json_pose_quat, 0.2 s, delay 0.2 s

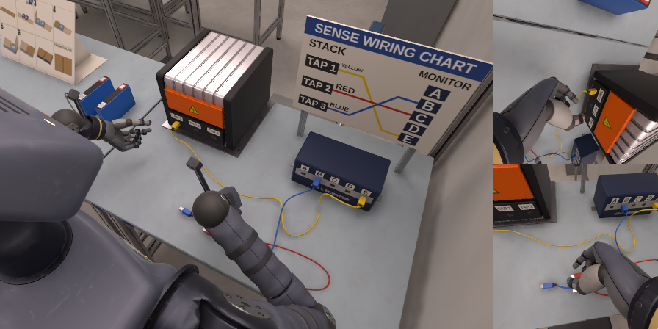R 371 7 947, -2 54 -84, 86 -42 -29, 11, tips 15 28 124, 15 65 126, 6 43 74, -10 40 66, -21 39 60. L 488 302 988, 77 -62 -15, -4 -29 96, 13, tips 15 -27 125, 15 -67 125, 6 -43 74, -10 -40 66, -21 -39 60. Base. Camera 35 -267 1692, 53 27 -80, 46 -89 1
{"right": {"position": [0.371, 0.007, 0.947], "rotation": [0.250, -0.831, -0.478, -0.135], "gripper": 0.011, "thumb": [0.015, 0.028, 0.124], "index": [0.015, 0.065, 0.126], "middle": [0.006, 0.043, 0.074], "ring": [-0.010, 0.040, 0.066], "little": [-0.021, 0.039, 0.060]}, "left": {"position": [0.488, 0.302, 0.988], "rotation": [0.546, 0.720, 0.241, 0.354], "gripper": 0.013, "thumb": [0.015, -0.027, 0.125], "index": [0.015, -0.067, 0.125], "middle": [0.006, -0.043, 0.074], "ring": [-0.010, -0.040, 0.066], "little": [-0.021, -0.039, 0.060]}, "base": [0.000, 0.000, 0.000]}

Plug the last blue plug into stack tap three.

{"right": {"position": [0.348, 0.056, 0.912], "rotation": [0.134, -0.764, -0.618, -0.128], "middle": [0.006, 0.044, 0.074]}, "left": {"gripper": 0.014, "index": [0.014, -0.067, 0.125], "middle": [0.006, -0.043, 0.075], "ring": [-0.010, -0.041, 0.066]}}
